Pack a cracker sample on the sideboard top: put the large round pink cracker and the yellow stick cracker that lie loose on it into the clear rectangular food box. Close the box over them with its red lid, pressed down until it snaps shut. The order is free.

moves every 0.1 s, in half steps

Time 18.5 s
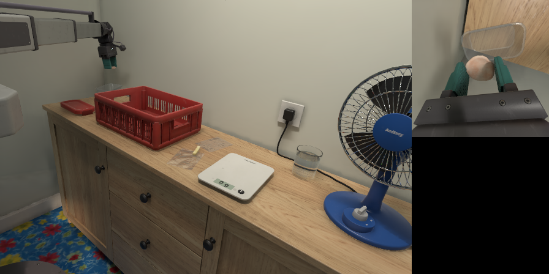C524 R376570605515599503478506403046e370521579

R500546500e502542500
R500554500e502546500
R500560500e502546500
R500560500e502544500
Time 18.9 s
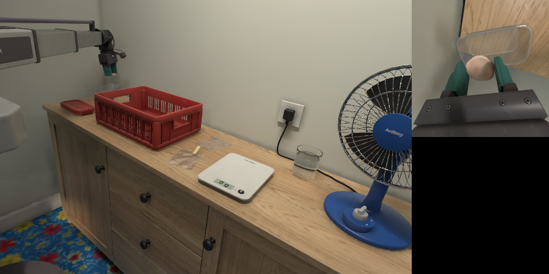C524 R376579605515599503478506403046e370530579

R500558500e502544500
R500558500e500544500
R500556500e500544500
R500558500e500544500
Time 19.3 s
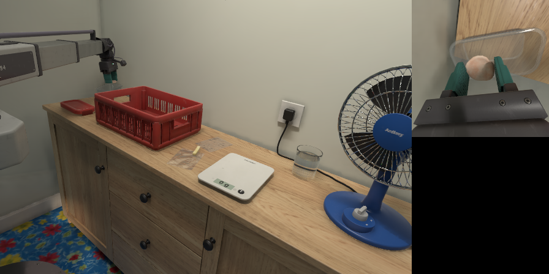C524 R376589605515599503478506403046e370540579

R500560500e500546500
R500556500e500544500
R500556500e500544500
R500554500e500546500
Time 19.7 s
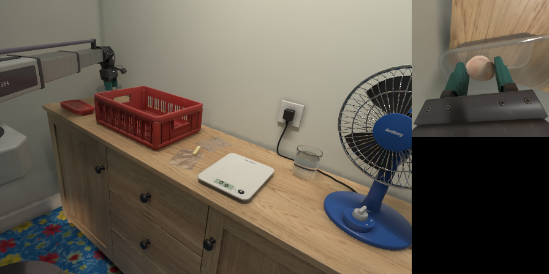C524 R376600605515599503478506403046e370550579

R500546500e498544500
R500532500e498534500
R500514500e500514500
hold
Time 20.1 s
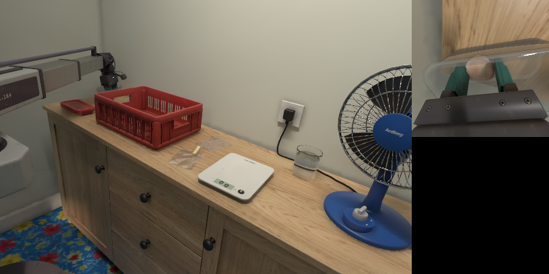C524 R376607605515599503479506403046e370557579

hold
R500500500500500500514
R500500500500500500505
hold
hold
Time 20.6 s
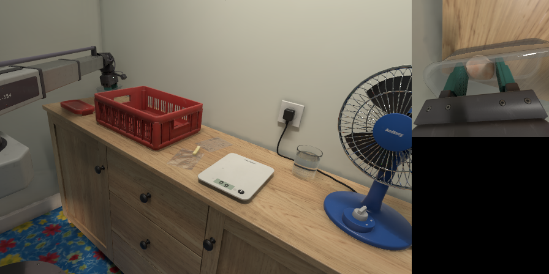C524 R376607605515599503478506403054e370557579

hold
hold
hold
hold
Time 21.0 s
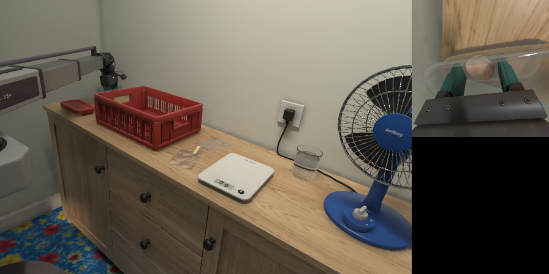C524 R376607605515599503479506403053e370557579

hold
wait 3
R500498500
R500490500e500490500
R500476500e500476500
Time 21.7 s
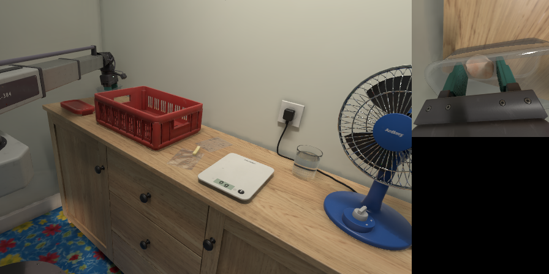C524 R376606605515599503479506403051e370556579

R500462500e500464500
R500450500e498456500
R500442500e498454500
R500442500e498454500
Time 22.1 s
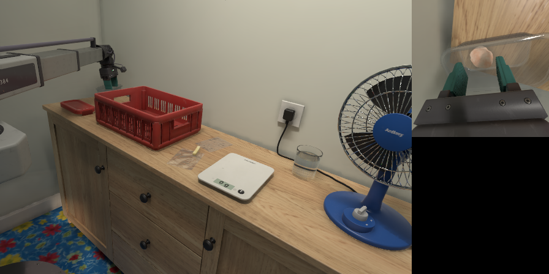C524 R376596605516599503479507403051e370547579

R500442500e498456500
R500442500e500454500
R500442500e500456500
R500442500e500456500
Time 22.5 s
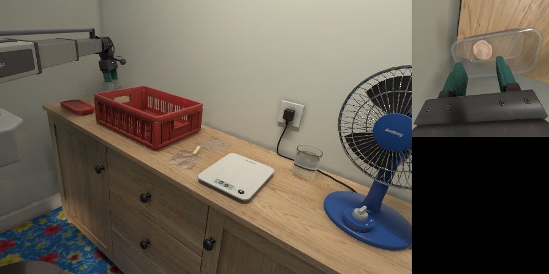C524 R376586605516599503479507403051e370537579

R500442500e500456500
R500442500e500456500
R500444500e500456500
R500444500e500456500
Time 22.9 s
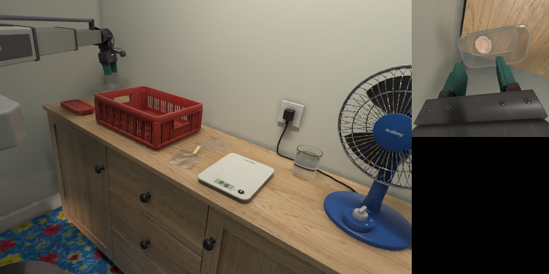C524 R376577605516599503479507403051e370527579

R500450500e502454500
R500462500e502462500
R500480500e502480500
hold
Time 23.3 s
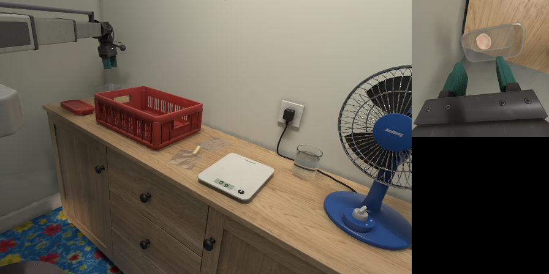C524 R376570605515599503479506403051e370520579

hold
R504502496
R535500471498494500500
R587500424496482502500
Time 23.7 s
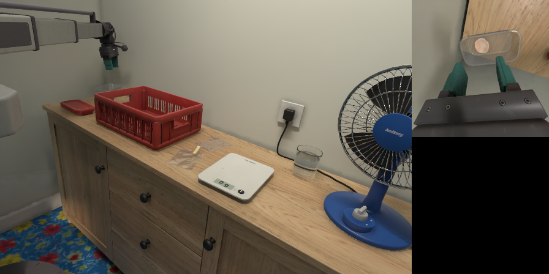C524 R381570601515599503482505402051e372520577

R632500377496472502500
R633500364496470502500
R594500396498476502500
R540502453
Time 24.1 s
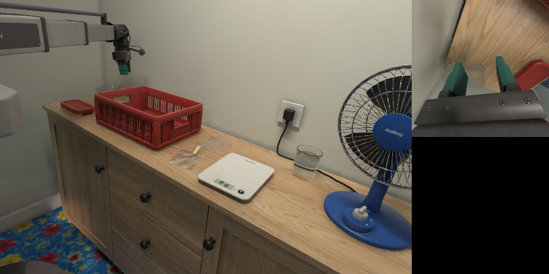C524 R404570577513599504500504400051e394520553

R511502489
hold
hold
hold
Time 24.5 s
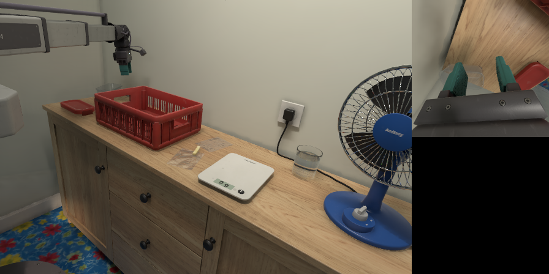C524 R405570577513599503500503400051e396520551

R506500497498498500500
R527500486498494500500
R557500471498488500500
R585500453496480502500
